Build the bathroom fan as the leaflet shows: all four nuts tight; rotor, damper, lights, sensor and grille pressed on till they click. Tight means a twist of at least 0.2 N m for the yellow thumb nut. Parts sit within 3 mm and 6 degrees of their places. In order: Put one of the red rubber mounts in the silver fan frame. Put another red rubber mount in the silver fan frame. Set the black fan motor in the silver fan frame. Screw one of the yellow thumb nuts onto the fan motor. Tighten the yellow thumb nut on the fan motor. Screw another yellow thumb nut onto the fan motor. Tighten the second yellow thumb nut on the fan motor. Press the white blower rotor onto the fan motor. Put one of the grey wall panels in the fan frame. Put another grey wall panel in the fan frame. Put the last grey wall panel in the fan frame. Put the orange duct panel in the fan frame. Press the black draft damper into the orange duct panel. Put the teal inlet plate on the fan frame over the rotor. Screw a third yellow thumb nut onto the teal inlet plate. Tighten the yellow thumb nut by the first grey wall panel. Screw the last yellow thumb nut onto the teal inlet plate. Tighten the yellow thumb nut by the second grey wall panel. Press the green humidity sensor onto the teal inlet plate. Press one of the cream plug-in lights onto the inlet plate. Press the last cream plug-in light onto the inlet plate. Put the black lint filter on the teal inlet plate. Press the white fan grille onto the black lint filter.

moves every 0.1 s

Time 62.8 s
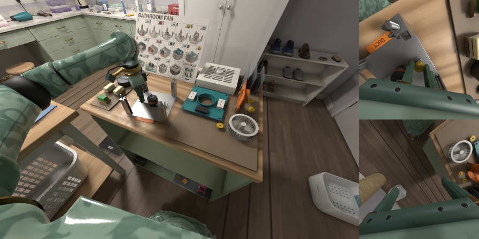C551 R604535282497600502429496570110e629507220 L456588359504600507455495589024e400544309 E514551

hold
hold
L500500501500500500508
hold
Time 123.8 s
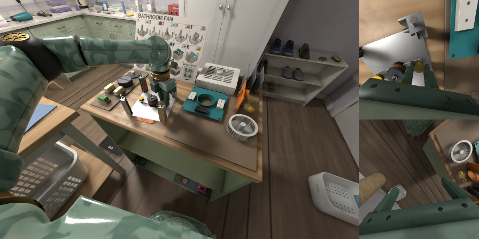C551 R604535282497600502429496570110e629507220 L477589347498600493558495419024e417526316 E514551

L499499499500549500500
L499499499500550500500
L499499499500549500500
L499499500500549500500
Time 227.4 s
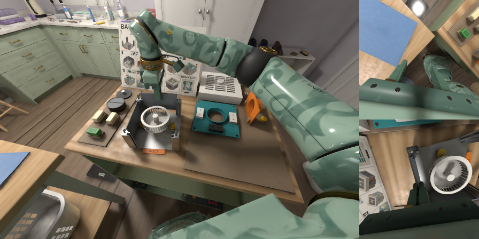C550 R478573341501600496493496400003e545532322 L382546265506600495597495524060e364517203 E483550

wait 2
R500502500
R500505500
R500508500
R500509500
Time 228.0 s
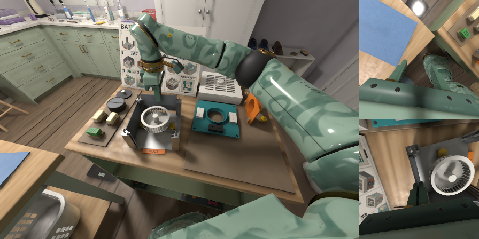C550 R477575342501600496493496400003e545533322 L382546265506600495597495524060e364517203 E483550

R501510500
R501510499
R501509499
R500507499
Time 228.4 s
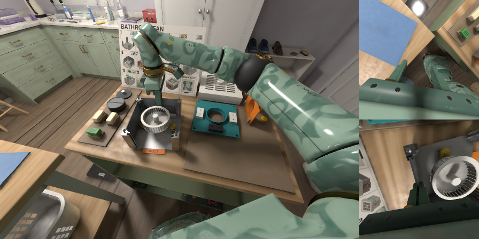C550 R478580342501600496493496400003e546536322 L382546265506600495597495524060e364517203 E483550

hold
hold
hold
R500499500500500500514
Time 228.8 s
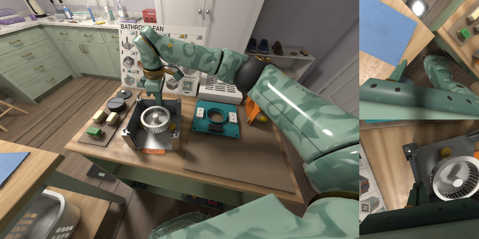C550 R477581342501600496493496400003e546537322 L382546265506600495597495524060e364517203 E483550

R500499500500500500511
hold
R501500499
hold
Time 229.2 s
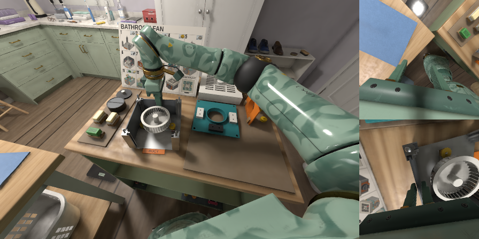C550 R478581342501600496494496400014e546537322 L382546265506600495597495524060e364517204 E483550

hold
hold
R500496500
R500492500500499500500
R500485499500497500500
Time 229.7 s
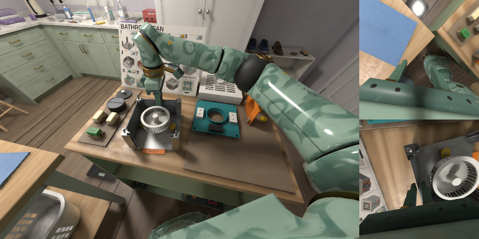C550 R478579342501600496495496400014e546536322 L382546265506600495597495524060e364517203 E483550

R500478499500496500500
R500469500500495500500
R502463501500493500500
R510463501500491500500
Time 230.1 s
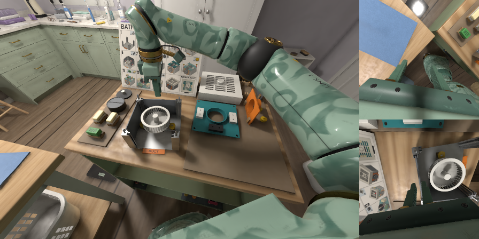C550 R478565342502600496504496400014e545527321 L382546265506600495597495524060e364517204 E483550

R521467503500489500500
R532479507500487500500
R539490511500485500500
R542497512500485500500
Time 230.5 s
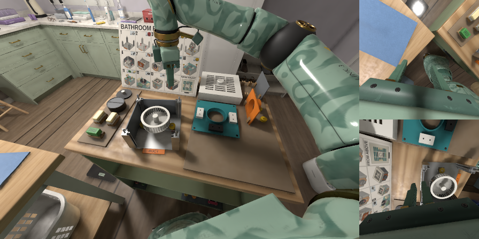C550 R492558345502600497524496403014e556520321 L382546265506600495597495524060e364517203 E483550

R543499512500486500504
R543499511500486500500
R543499511500486499497
R544499511500486499500e533500493
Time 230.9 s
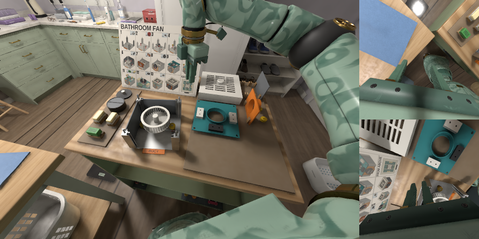C550 R510558351503600497543496410015e572519320 L382546265506600495597495524060e364517204 E483550

R544499512500486500500 Le499504502
R543499511500486500500
R543500511500486499500
R543499511500486499500
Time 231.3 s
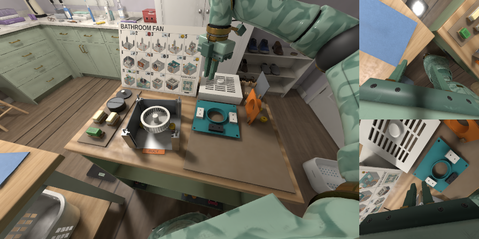C550 R528558355503600498561496421015e585519316 L382546265506600495597495524060e364518204 E483550

R543498511500486500504
R543498511500486500500
R544498511500486499497
R543499511500486499500
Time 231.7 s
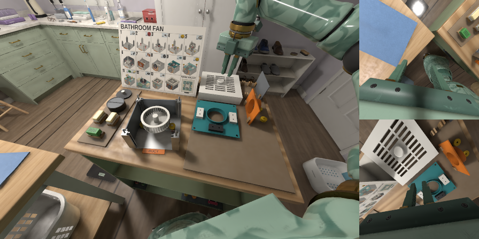C550 R546557360504600498576496435016e595518310 L382546265506600495597495524060e364518204 E483550

R543499511500486500500
R543500511500486500500
R544499511500486500500
R544499511500486499500
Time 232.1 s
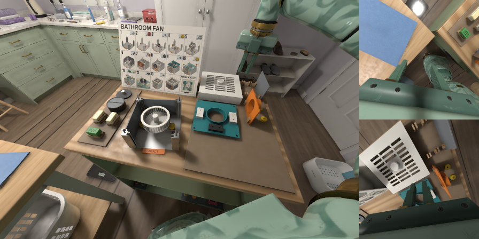C550 R564557365503600499588496452016e602518306 L382546265506600495597495524060e364518204 E483550

R544498511501486499505
R544499512501486500500
R544499512500486500496
R543504513500487499500
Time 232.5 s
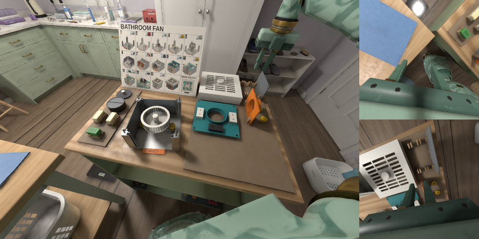C550 R581557370503600500595497468021e606517303 L382546265506600495597495524060e364518204 E483550

R541509514500489499500
R535516515500493499500
R528521515
R521521513
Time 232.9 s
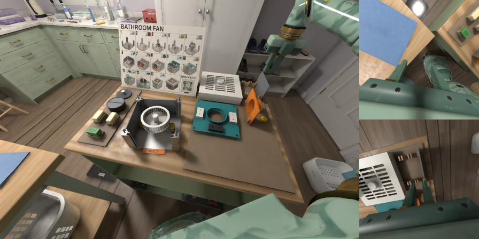C550 R597564376504600499598496479017e604519304 L382546265506600495597495524060e364518204 E483550

R515518511
R510512508
R506507505501500500500
hold
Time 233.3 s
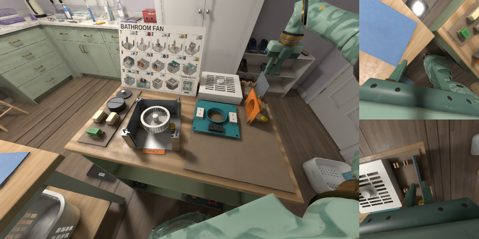C550 R601569379504600500598496479017e602521307 L382546265506600495597495524060e364518204 E483550

hold
hold
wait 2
R499500500
hold
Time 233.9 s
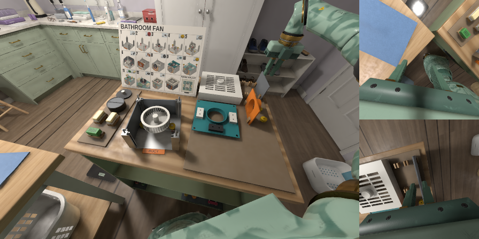C550 R601569380504600500598496479017e602522307 L382546265506600495597495524060e364518204 E483550

hold
R500499500
hold
hold
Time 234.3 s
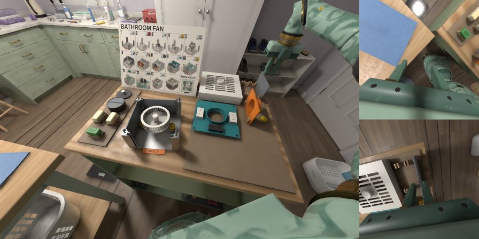C550 R600569380504600500598496479017e601522307 L382546265506600495597495524060e364518204 E483550

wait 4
R500503499
R501507498
R501512498500501500500
R501515499
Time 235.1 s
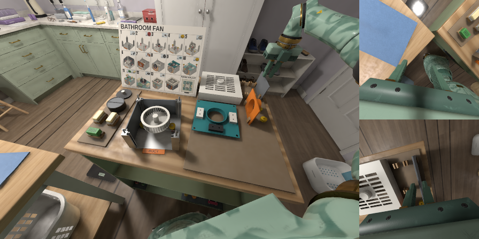C550 R601572379504600500598496478017e602523307 L382546265506600495597495524060e364518204 E483550

R500517499
R500516499
R501513499
R501509500
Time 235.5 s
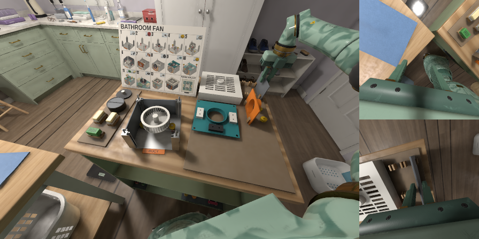C550 R601579379504600500597496478017e603526306 L382546265506600495597495524060e364518204 E483550

R500504500
R500501500
hold
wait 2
R500499499500500500483
